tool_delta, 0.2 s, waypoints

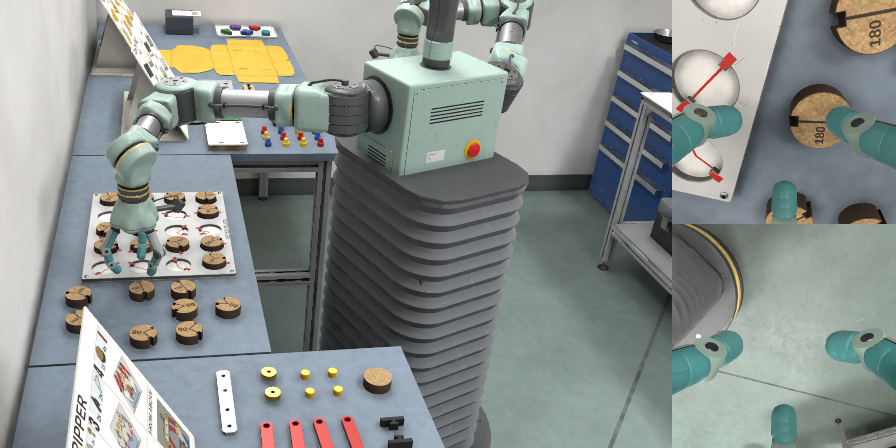R 244 753 2194, 0 100 0, 67 0 74, 59, tips 0 -38 147, 33 19 147, -33 19 146. L -335 872 1403, 0 100 0, 85 0 -52, 60, tips 0 38 146, 33 -19 147, -33 -19 147. Base. Camera 932, 4 47 88, 100 -8 0

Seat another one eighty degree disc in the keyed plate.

R500500500501499498499t500500500i499499500m501500500 L485525511500500498499t500500501i500500500m500500500 B500500499
